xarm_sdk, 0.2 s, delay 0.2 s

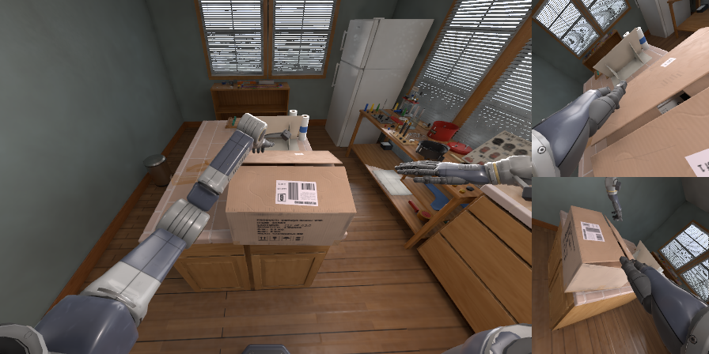R 510 -509 1260, 14 17 -97, 63 74 23, 29, tips 56 104 74, 27 144 97, 4 153 102, -18 145 97, -39 122 85. L 713 21 1246, 8 0 -100, -100 1 -8, 0, tips 64 -96 79, 23 -81 105, 5 -84 111, -13 -78 106, -31 -69 91. Base. Head 0 41. Camera 119 -3 1672, 75 0 -66, 0 -100 0
right.set_servo_cartesian([509.7, -509.4, 1260.3, 167.0, -0.1, 139.7])
right.set_gripper_position(260)
right.move_thumb(55.8, 103.9, 74.4)
right.move_index(26.6, 143.7, 96.8)
right.move_middle(4.0, 152.8, 101.7)
right.move_ring(-17.8, 145.3, 97.1)
right.move_little(-39.5, 122.4, 85.2)
left.set_servo_cartesian([713.0, 20.8, 1246.0, -175.2, -0.1, -90.5])
left.set_gripper_position(0)
left.move_thumb(64.4, -95.8, 79.5)
left.move_index(23.4, -80.6, 105.1)
left.move_middle(4.8, -84.4, 110.8)
left.move_ring(-12.9, -78.2, 106.1)
left.move_little(-31.4, -68.8, 90.8)
base.move(0.0, 0.0, 0.0)
head.move(0.1, 41.3)

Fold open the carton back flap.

right.set_servo_cartesian([509.6, -509.4, 1260.4, 167.0, -0.1, 139.7])
right.set_gripper_position(263)
right.move_thumb(55.7, 103.3, 74.5)
right.move_index(27.2, 143.3, 96.3)
right.move_ring(-17.9, 145.3, 97.1)
left.set_servo_cartesian([710.4, 24.1, 1221.9, -176.8, 0.0, -90.1])
left.move_thumb(64.5, -95.8, 79.4)
left.move_index(23.4, -80.7, 105.0)
left.move_middle(4.8, -84.5, 110.7)
left.move_ring(-12.9, -78.0, 106.1)
left.move_little(-32.0, -69.1, 91.3)
base.move(0.1, 0.2, 0.0)
head.move(0.0, 41.3)
